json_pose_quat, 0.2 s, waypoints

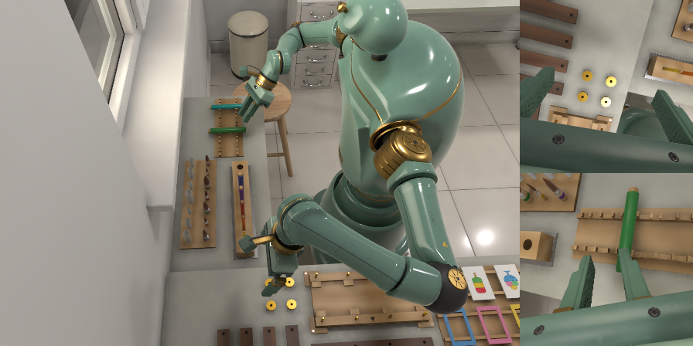R 466 -151 836, 56 32 -76, 32 -93 -17, 29. L 445 443 982, 31 0 -95, 1 -100 0, 110. Base. Camera 483 788 1809, -4 -58 -81, -100 7 0
{"right": {"position": [0.466, -0.151, 0.836], "rotation": [0.132, -0.930, -0.125, -0.318], "gripper": 0.029}, "left": {"position": [0.445, 0.443, 0.982], "rotation": [0.000, 0.988, 0.003, 0.155], "gripper": 0.110}, "base": [0.000, 0.000, 0.000]}

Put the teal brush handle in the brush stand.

{"right": {"position": [0.470, -0.196, 0.838], "rotation": [0.103, -0.958, -0.096, -0.250]}}
